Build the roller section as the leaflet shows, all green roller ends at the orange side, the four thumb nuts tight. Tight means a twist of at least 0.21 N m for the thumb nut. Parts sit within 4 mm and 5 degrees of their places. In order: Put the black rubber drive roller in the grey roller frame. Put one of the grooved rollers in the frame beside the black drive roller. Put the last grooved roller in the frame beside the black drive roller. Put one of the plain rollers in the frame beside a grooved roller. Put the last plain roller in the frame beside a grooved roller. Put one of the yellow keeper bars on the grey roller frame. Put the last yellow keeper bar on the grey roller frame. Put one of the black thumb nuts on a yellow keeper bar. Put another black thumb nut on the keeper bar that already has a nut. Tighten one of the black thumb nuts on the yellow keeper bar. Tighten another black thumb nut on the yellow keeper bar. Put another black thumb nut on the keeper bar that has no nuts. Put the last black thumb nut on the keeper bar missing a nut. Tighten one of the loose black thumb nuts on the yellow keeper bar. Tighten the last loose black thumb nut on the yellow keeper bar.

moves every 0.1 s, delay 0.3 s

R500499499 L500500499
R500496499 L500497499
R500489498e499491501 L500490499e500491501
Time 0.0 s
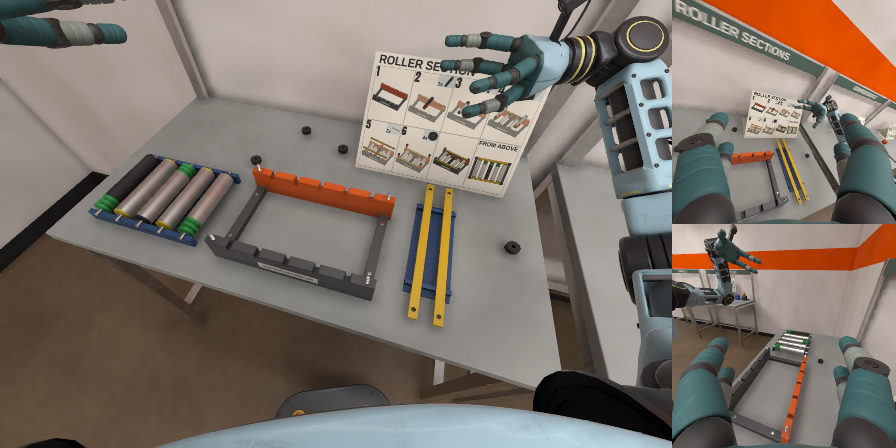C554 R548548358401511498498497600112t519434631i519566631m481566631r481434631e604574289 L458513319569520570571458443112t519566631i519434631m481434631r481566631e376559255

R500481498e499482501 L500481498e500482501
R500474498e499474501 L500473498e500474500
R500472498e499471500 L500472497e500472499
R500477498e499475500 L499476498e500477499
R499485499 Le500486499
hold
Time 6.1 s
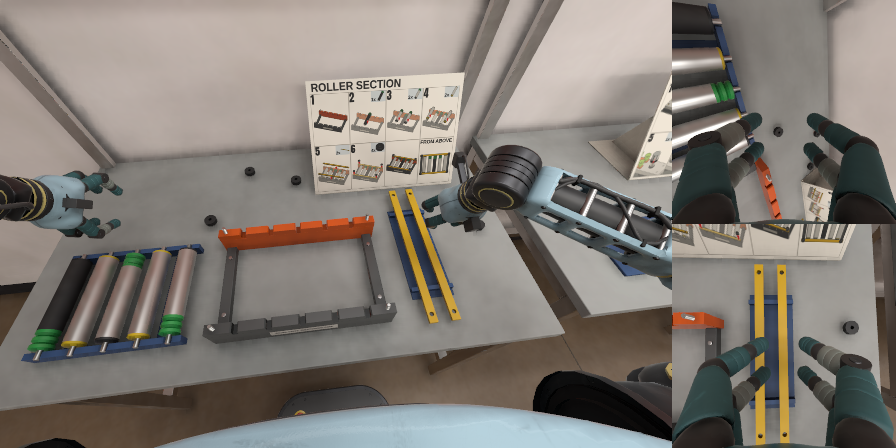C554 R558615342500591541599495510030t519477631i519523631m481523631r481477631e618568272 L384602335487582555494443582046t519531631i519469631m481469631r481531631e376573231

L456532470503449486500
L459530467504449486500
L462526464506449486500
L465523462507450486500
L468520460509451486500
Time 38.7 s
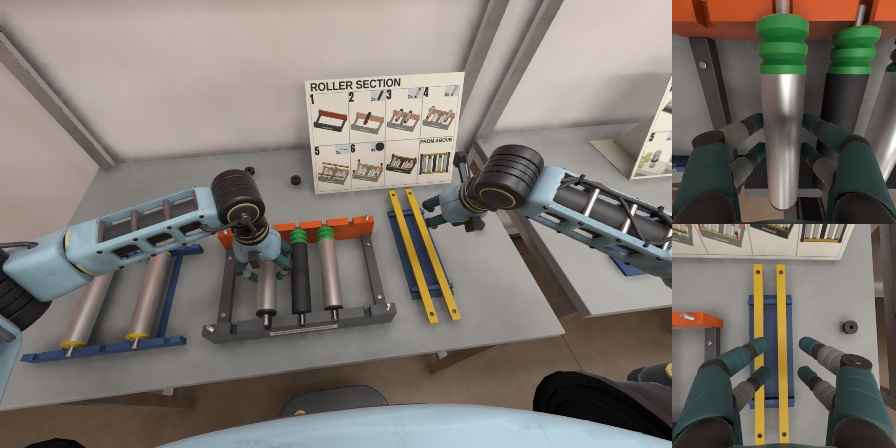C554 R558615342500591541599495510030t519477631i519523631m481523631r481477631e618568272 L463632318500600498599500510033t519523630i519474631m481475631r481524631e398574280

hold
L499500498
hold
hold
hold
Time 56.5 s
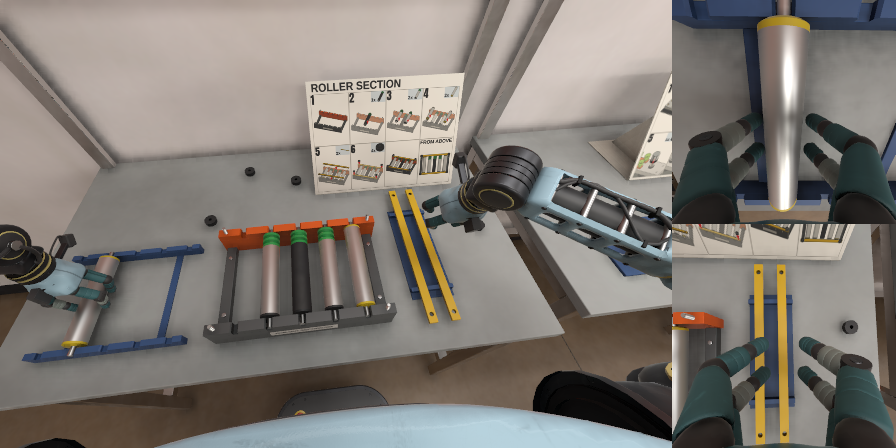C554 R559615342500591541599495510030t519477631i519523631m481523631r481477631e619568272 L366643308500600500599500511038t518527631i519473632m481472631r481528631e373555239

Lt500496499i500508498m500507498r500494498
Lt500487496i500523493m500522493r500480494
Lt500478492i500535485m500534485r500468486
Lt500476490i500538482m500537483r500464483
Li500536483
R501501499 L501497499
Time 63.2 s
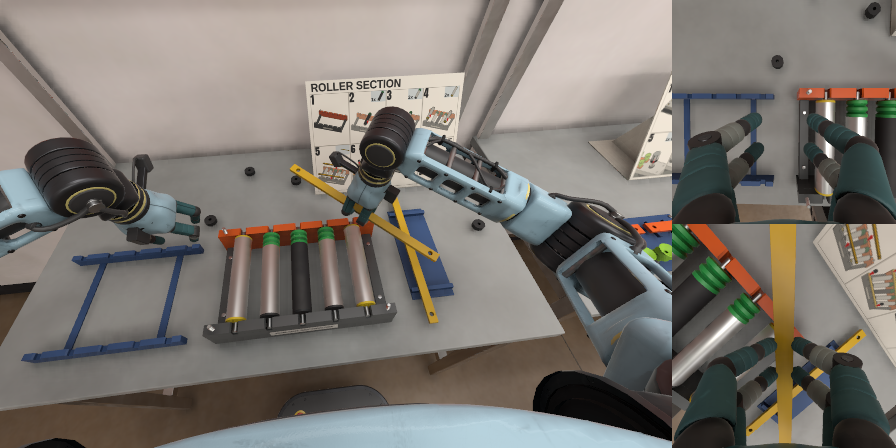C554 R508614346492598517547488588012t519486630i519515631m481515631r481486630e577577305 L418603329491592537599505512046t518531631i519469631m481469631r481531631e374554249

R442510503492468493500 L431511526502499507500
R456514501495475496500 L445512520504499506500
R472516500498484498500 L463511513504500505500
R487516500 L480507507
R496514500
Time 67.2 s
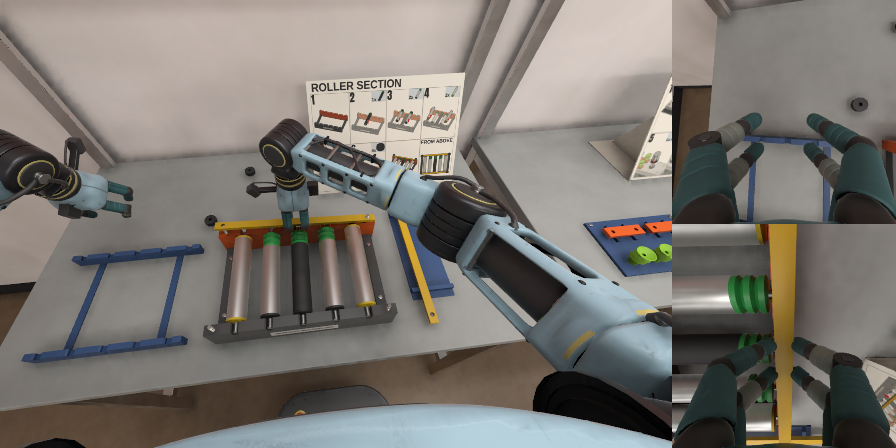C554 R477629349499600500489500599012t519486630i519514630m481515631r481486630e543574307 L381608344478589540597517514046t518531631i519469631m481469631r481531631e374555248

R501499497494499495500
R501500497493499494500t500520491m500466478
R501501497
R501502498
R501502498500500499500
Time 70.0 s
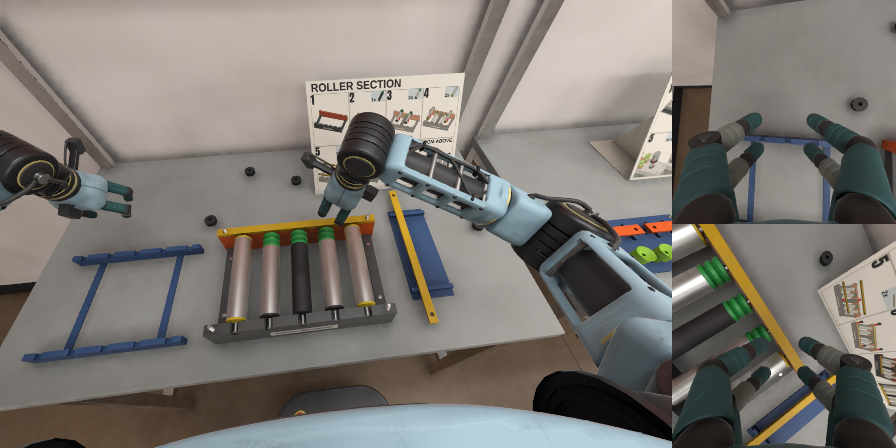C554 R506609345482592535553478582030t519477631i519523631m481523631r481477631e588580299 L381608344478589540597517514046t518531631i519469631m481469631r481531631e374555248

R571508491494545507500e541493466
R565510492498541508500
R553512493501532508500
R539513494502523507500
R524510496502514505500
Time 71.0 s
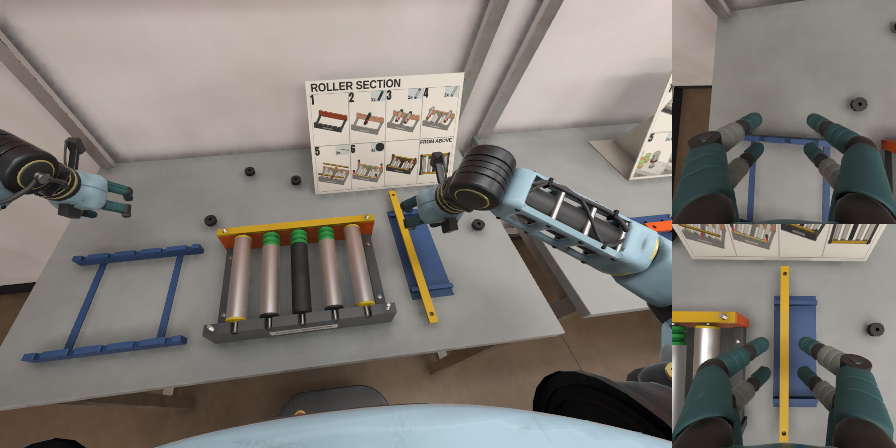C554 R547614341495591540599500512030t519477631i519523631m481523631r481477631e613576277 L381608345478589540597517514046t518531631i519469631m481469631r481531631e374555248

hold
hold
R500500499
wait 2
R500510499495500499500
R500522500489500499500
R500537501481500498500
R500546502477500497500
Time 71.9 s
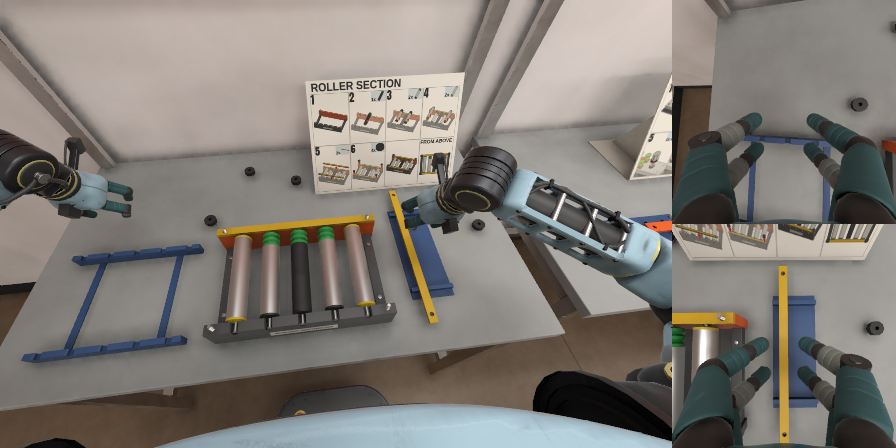C554 R547615341496592540599500511030t519477631i519523631m481523631r481477631e612576277 L381608345478589540597517514046t518531631i519469631m481469631r481531631e374555248

R500550502475500497500
R500549501475500497500
R500543499481500498500
R500535499487500499500
R500528499
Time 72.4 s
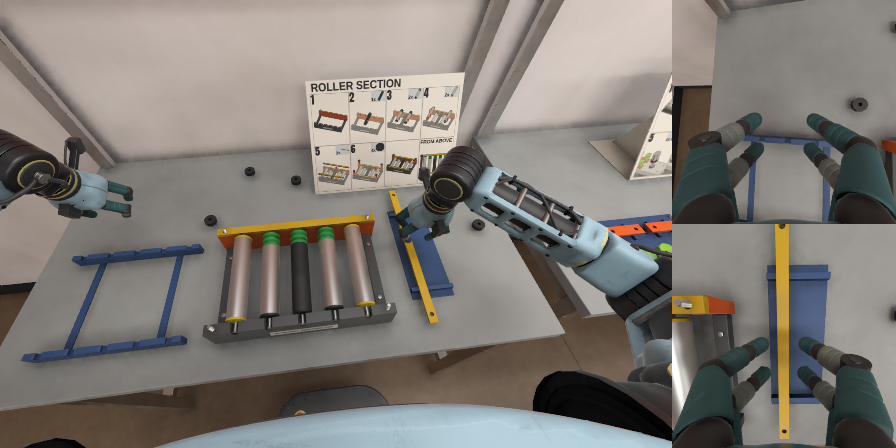C554 R547632341499599511599500511030t519477631i519523631m481523631r481477631e604584283 L381608344478589540597517514046t518531631i519469631m481469631r481531631e374555248

R501524499
R501516499
hold
R501503499
hold
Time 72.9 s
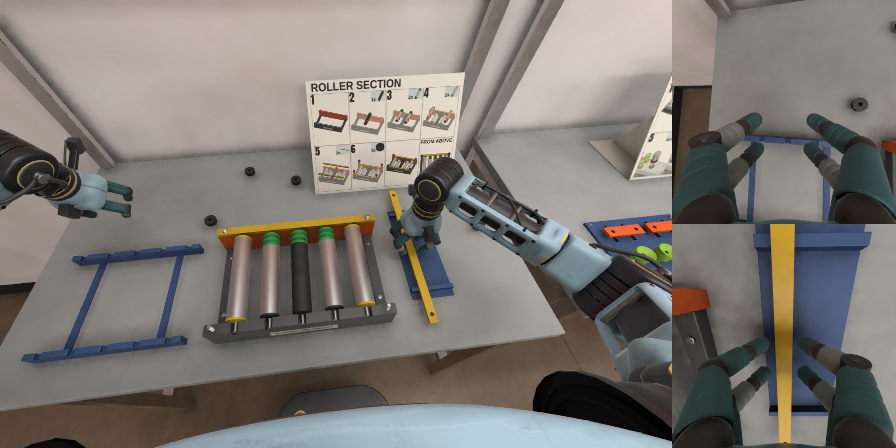C554 R547644341500600500599500511030t519477631i519523631m481523631r481477631e599588284 L381608344478589540597517514046t518531631i519469631m481469631r481531631e374555248

hold
hold
Rt500504500i500495500m500495500r500505500
R501499499500500499500
Ri500495500m500495500r500505500
R500500499t500504500i500495500m500495500r500505500
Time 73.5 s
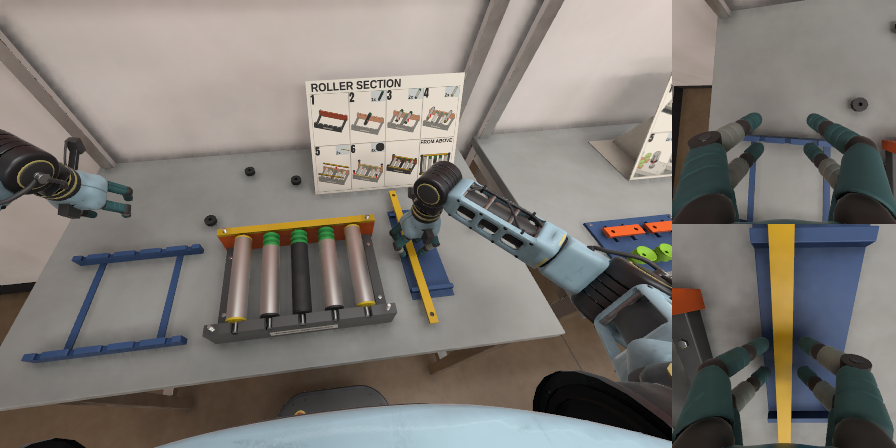C554 R547645341500600500599500511029t519478631i519522631m481522631r481478631e599588284 L381608344478589540597517514046t518531631i519469631m481469631r481531631e374555248

Rt500504500i500495500m500495500r500505500
Ri500495500m500495500r500505500
R501500499t500499501i500499500m500499500r500501500
Rt500508497i500486494m500486494r500514494
Rt500517492i500474486m500474486r500526486
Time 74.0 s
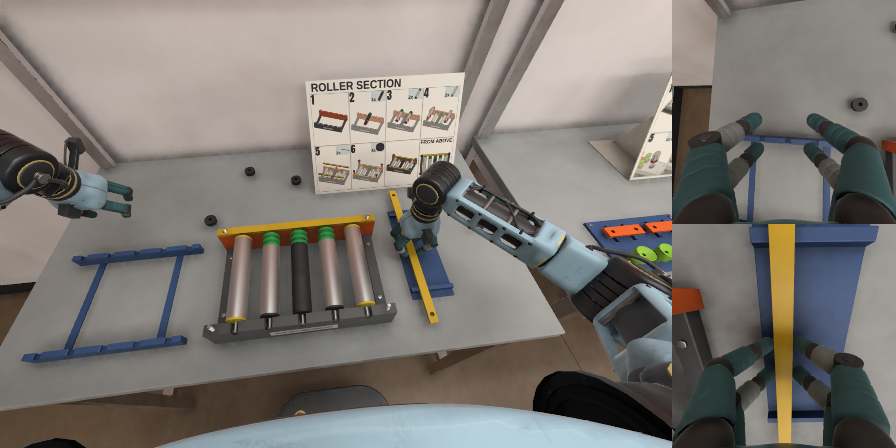C554 R547645341501600500599499511017t519483631i519516632m481516632r481483632e599588284 L381608344478589540597517514046t518531631i519469631m481469631r481531631e374555248

Rt500523488i500466479m500466479r500535479
R501497499
R500487499
R500473499t500520490e504490505
R496455496501497500500
R490442491501492500500
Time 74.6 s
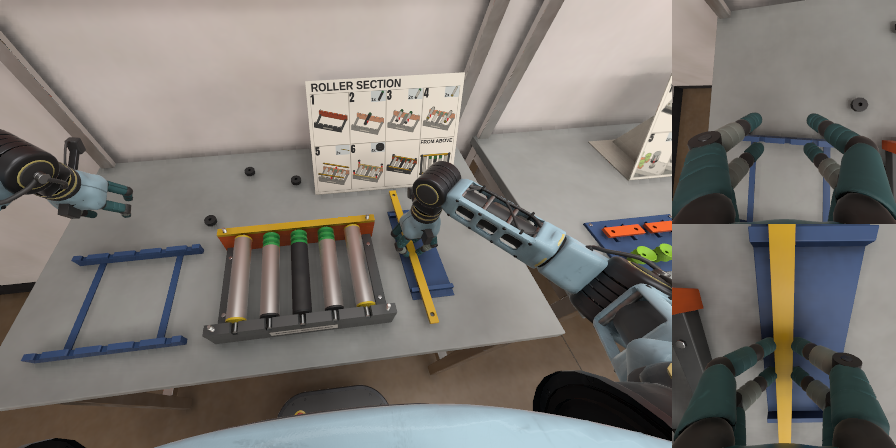C554 R547644341501600500599499511013t519485630i519514630m481514630r481485630e599588284 L381608344478589540597517514046t518531631i519469631m481469631r481531631e374555248

R477439481504483501500
R465442472507475501500
R456454464510468501500
R451465459511465501500
R448476457509462501500e485501513
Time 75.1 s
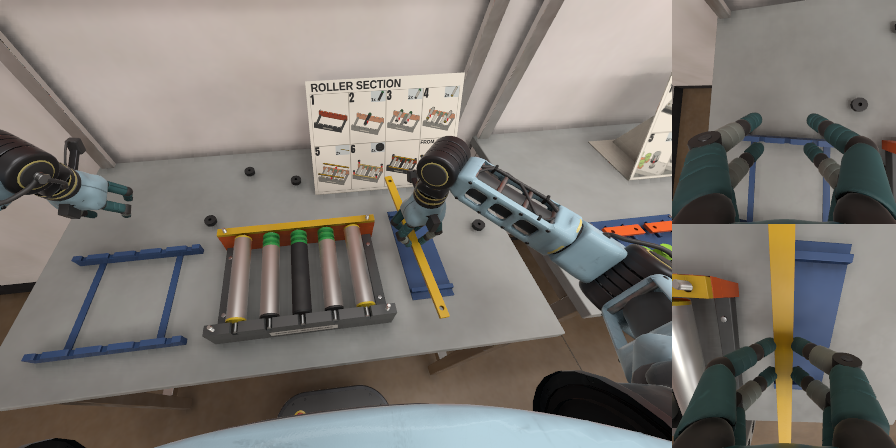C554 R541625337500600504597499525013t519485630i519514630m481514630r481485630e600583287 L381608344478589540597517514046t518531631i519469631m481469631r481531631e374555248

R446484456506461501500e481496519
R445490456503460500500e474495524
R445495456500460499500e467490529
R444499455499459497500e460492530
R444502455497459496500e454488531
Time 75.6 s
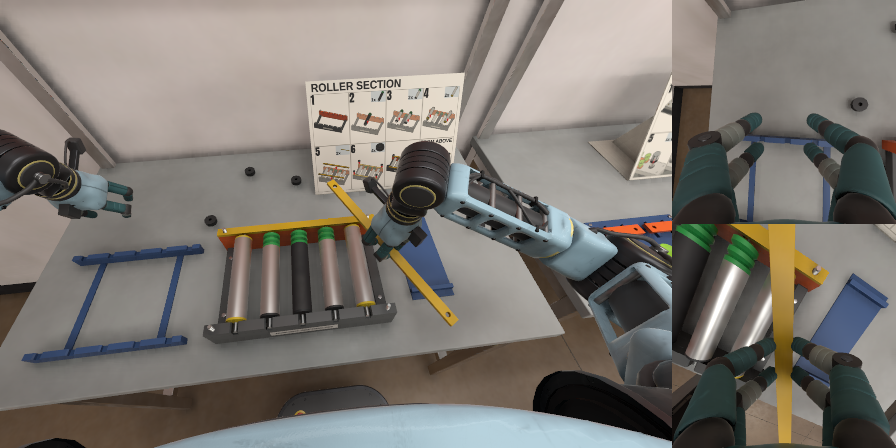C554 R519615320494599514570494571012t519485630i519514630m481514630r481486630e595582293 L381608344478589540597517514046t518531631i519469631m481469631r481531631e374555248

R445504456496460495500e447484531
R446506457494461493500e441482529
R447508458494462492500e437486523
R450510461494464493500e438486517
R460513468495470495500e449487511
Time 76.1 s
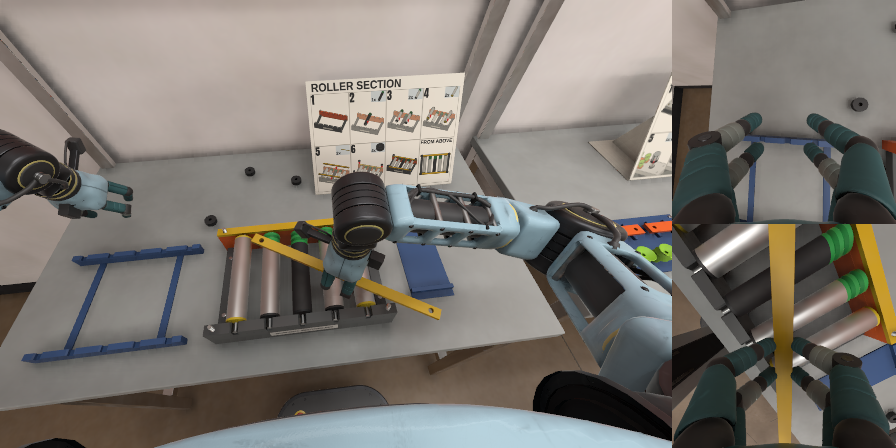C554 R497616303495600506523495597012t519485630i519514630m481514630r481486630e577577305 L381608344478589540597517514046t518531631i519469631m481469631r481531631e374555248

R472516476497478497500e465493505
R485516485e481498501
R494515492e491502499
R499512497
R500510499500499501500
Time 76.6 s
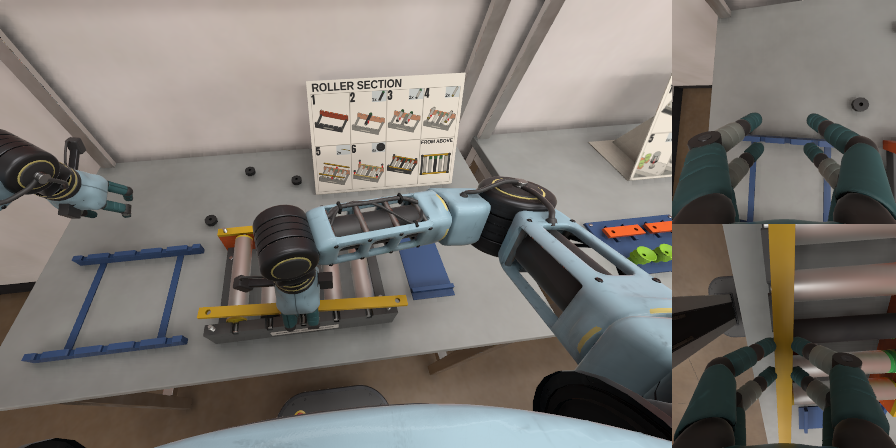C554 R485621293501600501491499600012t519485630i519514630m481514630r481486630e559574309 L381608344478589540597517514046t518531631i519469631m481469631r481531631e375555248

R500506499
hold
hold
hold
hold
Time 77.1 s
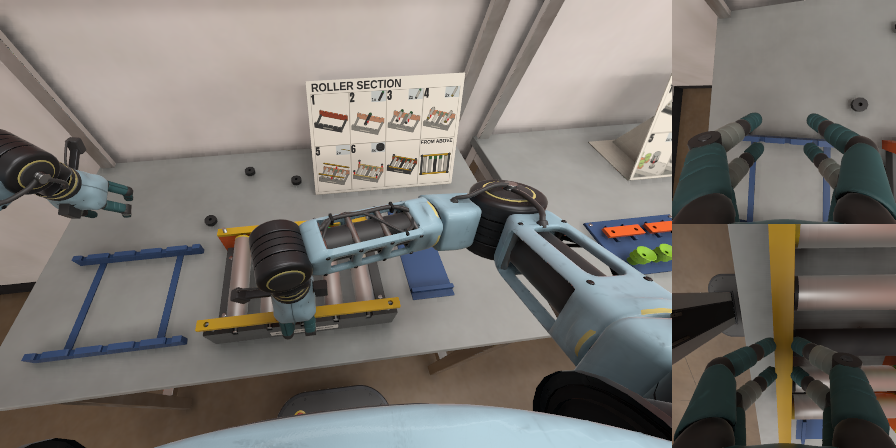C554 R484625293501600501489500599012t519485630i519514630m481514630r481486630e558575309 L381608344478589540597517514046t518531631i519469631m481469631r481531631e374555248

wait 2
R502501499501500500500
R502503499
R502504499
R501505499
R501506499
R501506499
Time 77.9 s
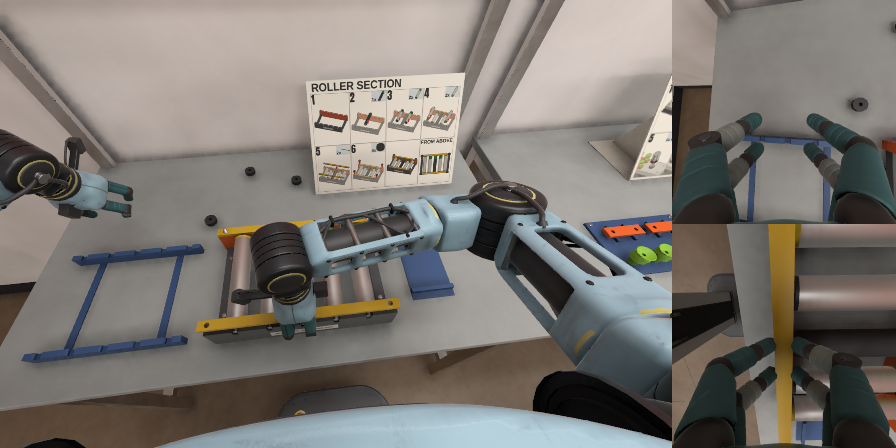C554 R484626293501600501489499599012t519485630i519514630m481514630r481486630e558575309 L381608344478589540597517514046t518531631i519469631m481469631r481531631e374555248

R501506499
R501506499
R501505499
hold
hold
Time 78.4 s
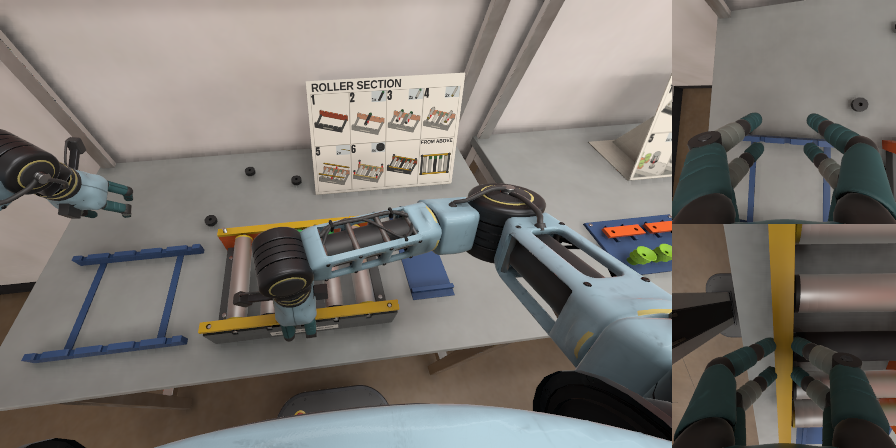C554 R484629293501600501489499599012t519485630i519514630m481514630r481486630e558576308 L381608344478589540597517514046t518531631i519469631m481469631r481531631e374555248

hold
hold
Rt500510496i500482492m500482492r500518492 L511494500501497498500t500497499i500505499m500504499r500496499
R501498499t500499500i500499500m500501500r500501500 L523488501502494495500t500493498i500510498m500509498r500491498
Rt500498500i500502500m500502500r500498500 L543485502503489490500t500497500i500504500m500504500r500497500
R502495499t500496500i500504500m500504500r500496500 L559486503505485486500t500501501i500498501m500498501r500502501
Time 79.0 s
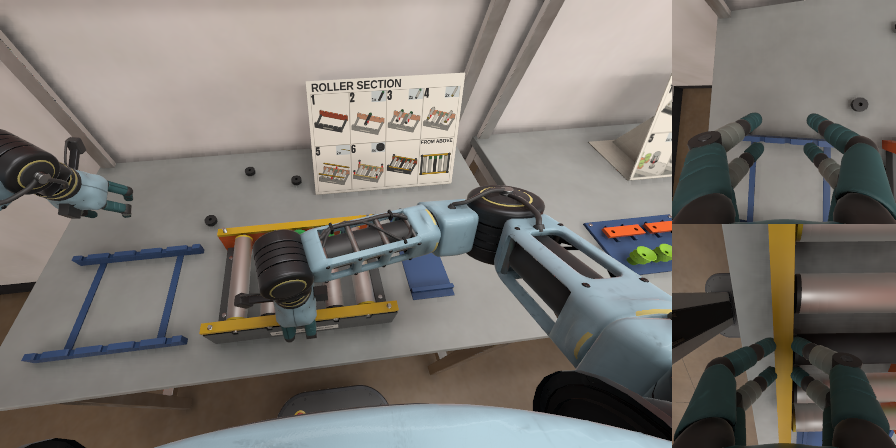C554 R484630293501600501489499599013t519485630i519514631m481514630r481485630e558576308 L381608344478589540597517515045t518531631i519470631m481470631r481530631e374555248

R502484499t500490501i500512500m500511500r500489500 L572488504505481483500i500495501
R503471501500502501500t500487501i500514500m500514500r500486500 L578490505506479482500
R508459511503510503500t500491501i500511500m500511500r500489500 L582492505505478480500
R514453523505520506500m500505500r500495500 L583495505505477480500
R521457536509531511500t500499500 L584497505504477479500
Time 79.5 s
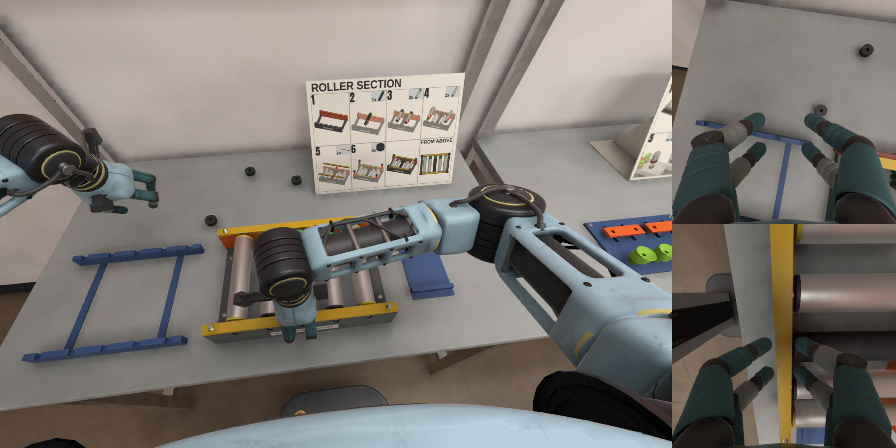C554 R484626293500600501489499599033t519475631i519524631m481524631r481476631e558575309 L403603346486590542594499535041t518529631i519472631m481471631r481529631e376557255

R526465544511538516500 L584499505503477479500e524513540
R529475549512542520500 L584503505501477478500
R531482551512543522500e558498486 L584506504500478479500
R531488553510544522500e555500482 L583512504499478479500
R532491555507545521500e549502480 L580518504499479480500
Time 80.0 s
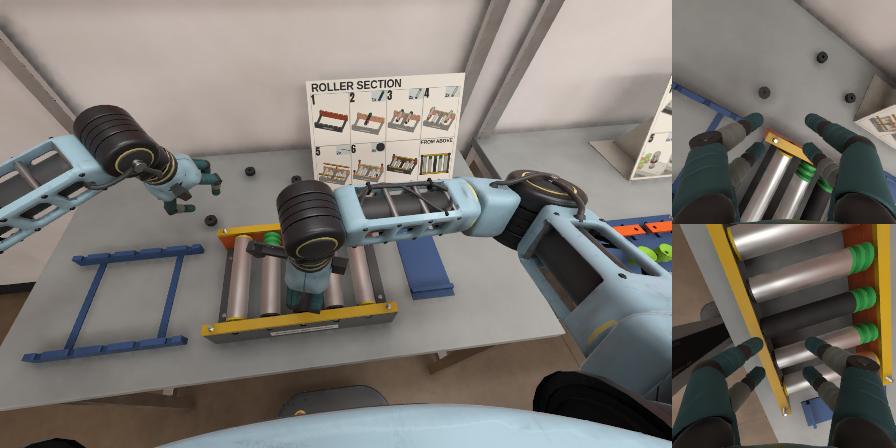C554 R492610308486598516534489594043t519471631i519530631m481529631r481471631e572571309 L439603349499590544572471563042t518529631i519471631m481471631r481529631e384562269

R532494557503546518500e538503482 L572527504499480481500
R532497559499547516500e527503485 L561534503499483484500
R532499561496548514500e518503489 L543536501500488489500
R532500561495549514500e511504492 L526533500500493493500
R532502561495549513500e504504496 L512523499
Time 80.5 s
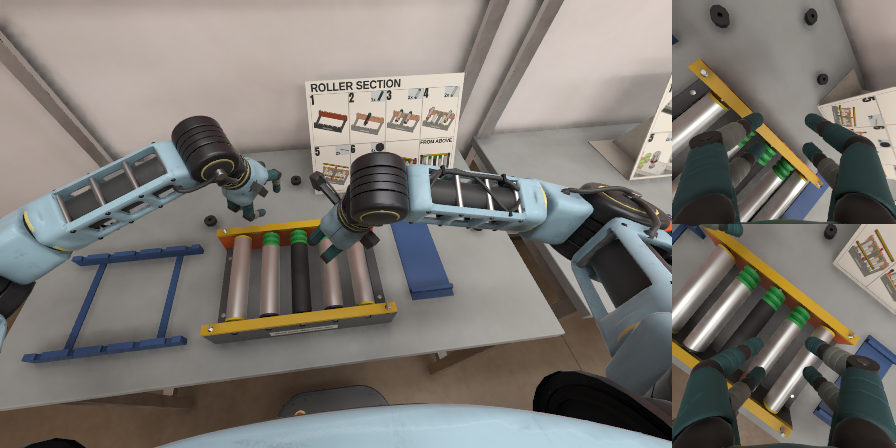C554 R502607328477591533579498561043t519471631i519530631m481529631r481471631e589571302 L465610350509590543546458579042t518529631i519471631m481470631r481529631e398571282

R532503561494549512500e498503500
R531504561494549512500e495503502
R531505561496548514500e490508502
R529507559498546516500e480530496
R528509556500543517500e469549489
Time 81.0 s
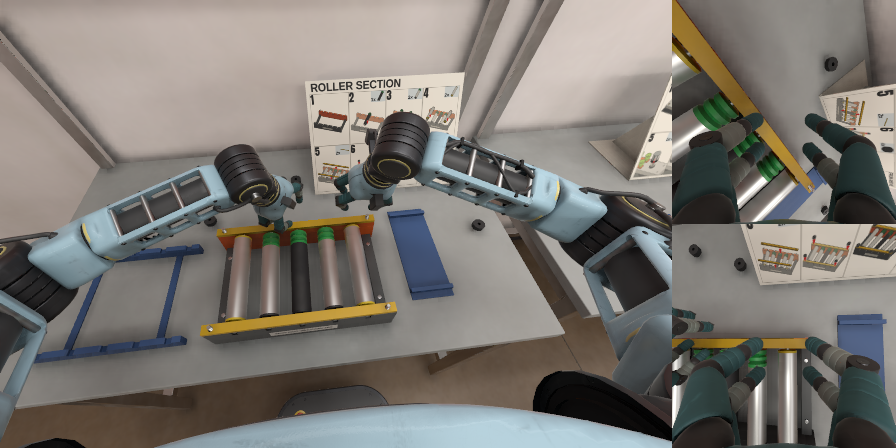C554 R515608353485591538599517499043t519471631i519530631m481529631r481471631e591572300 L472619351511590543538456581042t518529631i519471631m481470631r481529631e403575283

R525513545501536515500e465553486
R520516532501528512500e469544485
R513514517501517507500e479528489
R506509507
hold
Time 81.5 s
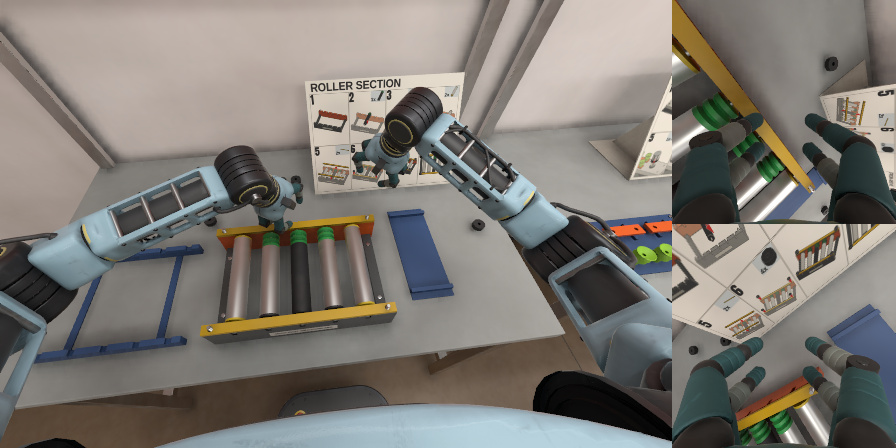C554 R525611374488589544578536449043t519471631i519530631m481529631r481471631e582586297 L472619350511589543538456581042t518529631i519471631m481470631r481529631e403575283

R500501500
hold
hold
hold
hold
L499499499
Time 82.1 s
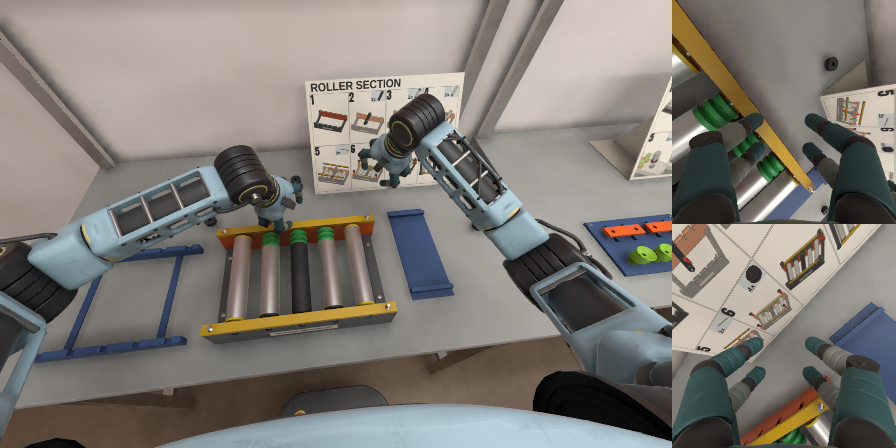C554 R527613376489588545573538444043t519471631i519530631m481529631r481471631e579590296 L472619350511589543538456581042t518529631i519471631m481470631r481529631e403575283

R499499498 L498499499
hold
L499500499
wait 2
B503503503
B511510513
B523521527
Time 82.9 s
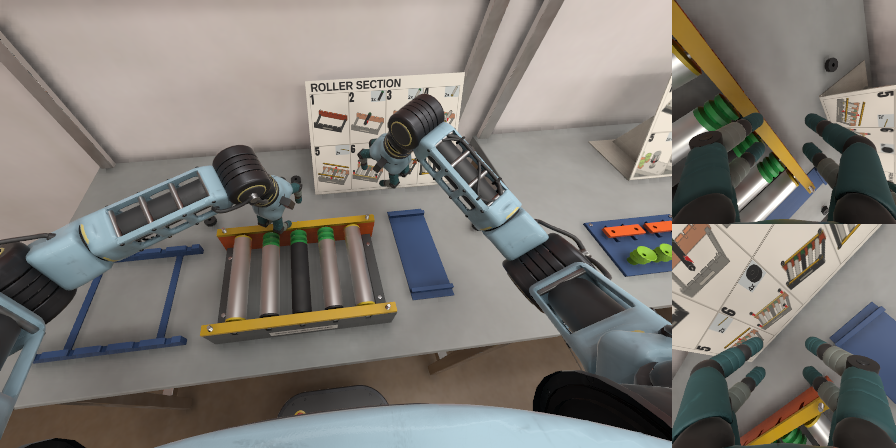C554 R526613376489588545573538444043t519471631i519530631m481529631r481471631e579590296 L471619351511589543538456581042t518529631i519471631m481470631r481529631e402575283

B533531539
B539537546
L495501501500500499500 B540539548
B536535544
B528527534
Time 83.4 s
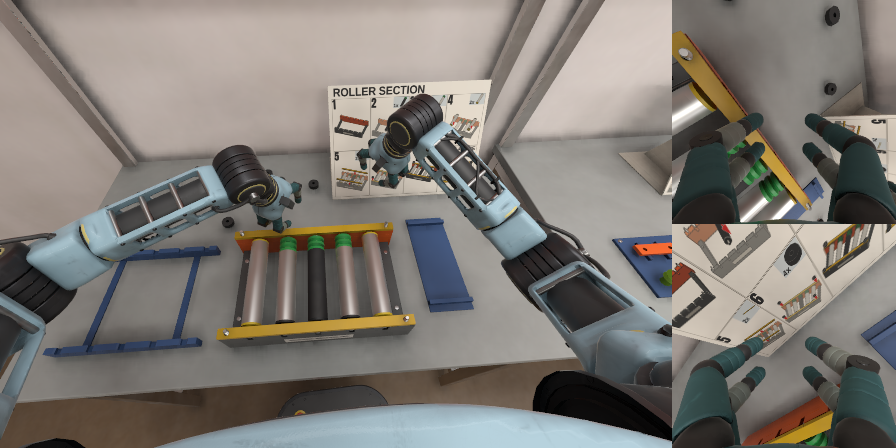C554 R525613376489588545573538444043t519471631i519530631m481529631r481471631e577590296 L470620351511590543538456581042t518529631i519471631m481470631r481529631e401575283

B517516520
hold
hold
hold
hold
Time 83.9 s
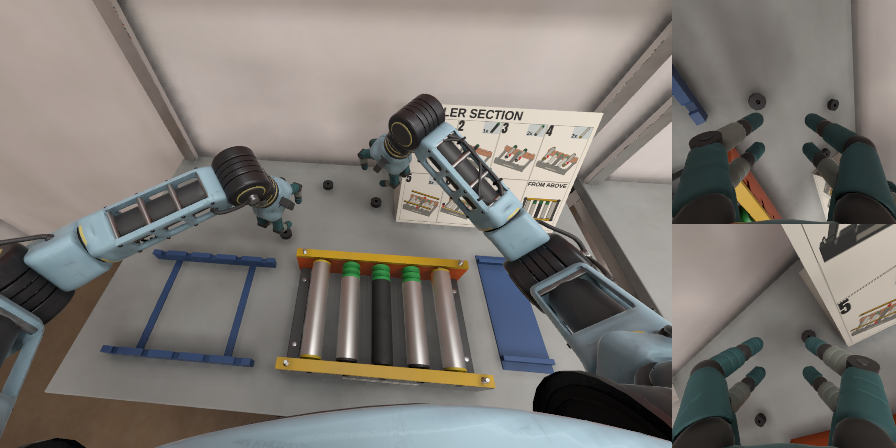C554 R527613375489589545573538444043t519471631i519530631m481529631r481471631e581590294 L472619350512589543538455581042t518529631i519471631m481470631r481529631e404575282

hold
hold
hold
hold
hold
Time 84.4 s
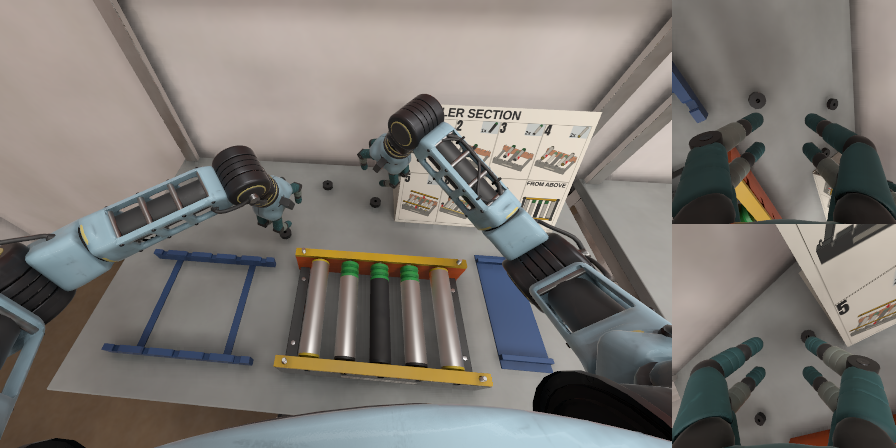C554 R526613376489589545573538444043t519471631i519530631m481529631r481471631e579590295 L471619351512589543538456581042t518529631i519471631m481470631r481529631e403575283

hold
hold
hold
hold
hold
